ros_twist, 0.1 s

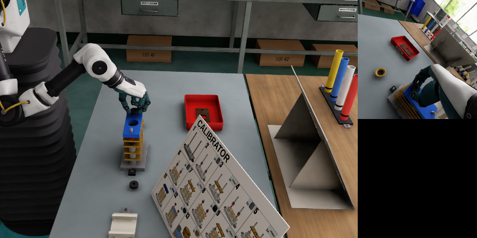R 454 -300 969, 0 1 -100, 97 24 0, 19, tips 15 30 124, 23 65 125, 6 64 125, -10 43 56, -22 42 51. Base. Camera 498 -1347 1683, 8 81 -58, 100 -8 3

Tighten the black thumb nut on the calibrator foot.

twist: {linear: {x: 0.000, y: 0.000, z: 0.000}, angular: {x: -0.05, y: -0.01, z: -0.71}}
gripper: {position: 0.005}
thumb: {thumb_x: 0.000, thumb_y: 0.000, thumb_z: 0.000}
index: {index_x: 0.000, index_y: 0.000, index_z: 0.000}
middle: {middle_x: 0.000, middle_y: 0.000, middle_z: 0.000}
ring: {ring_x: 0.000, ring_y: 0.000, ring_z: 0.000}
little: {little_x: 0.000, little_y: 0.000, little_z: 0.000}
cmd_vel: {linear: {x: 0.000, y: 0.000}, angular: {z: 0.00}}
